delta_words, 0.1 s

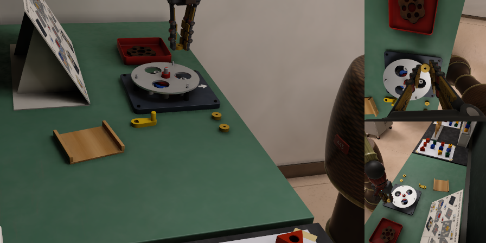R 42 578 1420, 0 100 0, 90 0 44, 23. Camera 693, 4 51 86, 100 -9 0

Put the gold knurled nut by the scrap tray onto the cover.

R left 9 down 1 near 16 ccw 23 close 8
